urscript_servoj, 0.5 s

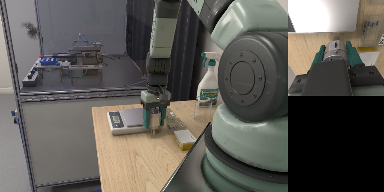R joints 40 53 -5 105 12 22 -17, 342 -350 60, 1 1 -100, -60 -80 -1, 50. Camera 4 327 465, 46 -81 -37, -86 -50 4
servoj([0.6978, 0.9262, -0.0802, 1.8409, 0.2065, 0.3833, -0.3002])
rq_move(120)

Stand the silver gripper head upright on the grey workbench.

servoj([0.6982, 0.9310, -0.0792, 1.8390, 0.2069, 0.3802, -0.3003])
rq_move(133)
